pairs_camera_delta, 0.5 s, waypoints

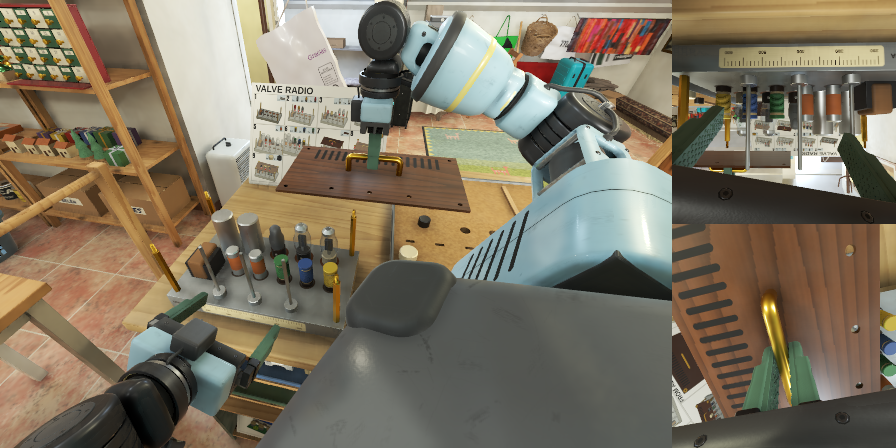R 72 -123 542, 0 77 64, -19 63 -75, 11. L -146 137 407, 21 -21 96, -92 -37 12, 110. Base. Head -55 40. Camera 1321, 0 -77 -64

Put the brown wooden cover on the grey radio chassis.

R: position x=-174 y=+56 z=-81 rotation rx=+0.0 ry=+0.0 rz=+0.6 grip=-11 | L: position x=+0 y=+0 z=+0 | base forward=+0 left=+0 turn_left=+0.0 | head pan=+0.1 tilt=+0.0
